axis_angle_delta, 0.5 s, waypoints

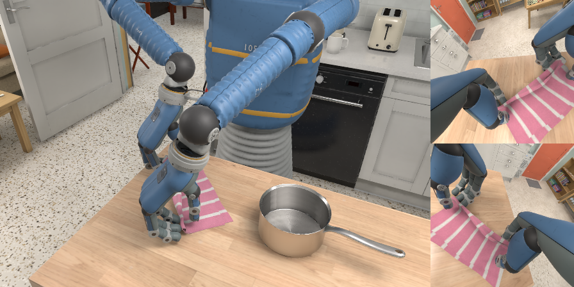R 669 -37 37, -27 21 -94, 73 -60 -34, 25, tips 26 49 198, 37 100 200, 7 100 200, -22 101 193. L 856 100 41, -24 24 -94, -52 79 34, 25, tips 27 -49 198, 37 -100 200, 7 -101 200, -22 -101 194. Camera 1427 462 737, -74 -36 -57, -43 90 1

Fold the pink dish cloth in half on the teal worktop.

right position: 3.0 -3.3 3.0; rotation: -0.56 -0.81 -0.18 4.9; gripper: 2.5; thumb: 0.0 0.0 0.0; index: 0.0 0.0 0.0; middle: 0.0 0.1 0.0; ring: 0.0 0.0 0.0
left position: 0.5 -0.7 4.3; rotation: -0.69 -0.72 -0.01 8.0; gripper: 2.5; thumb: 0.0 0.0 0.0; index: 0.0 0.0 0.0; middle: 0.0 -0.1 0.0; ring: 0.0 0.0 0.0
